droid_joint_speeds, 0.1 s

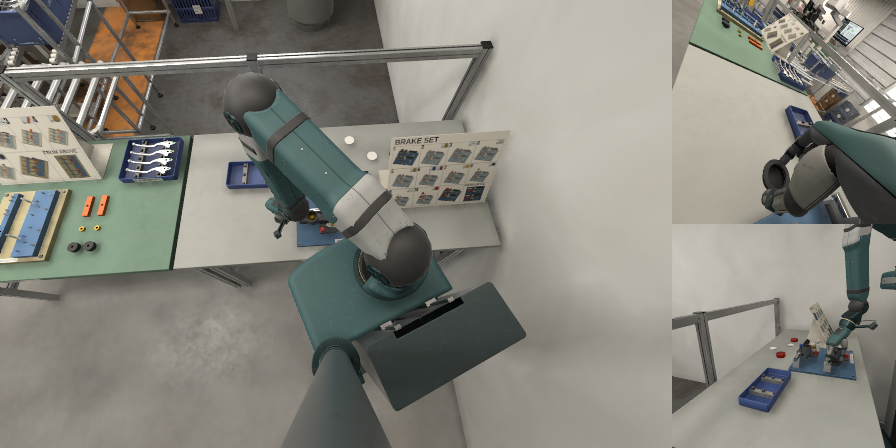R joints -23 65 126 -47 0, 431 172 106, -1 0 -100, 92 38 -1, 26, tips 15 18 124, 15 73 125, 6 44 69. Torso joints 925. Base. Head -25 68. Camera -9 149 1002, 34 -16 -93, -42 -91 0

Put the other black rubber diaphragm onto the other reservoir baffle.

[0.36, -0.45, 0.55, -0.08, 0.02, 0.89, 0.000, 0.000, 0.000, 0.000, 0.000, 0.000, 0.000, 0.000, 0.000, 0.000, 0.000, 0.000, 0.00, 0.00, 0.00]
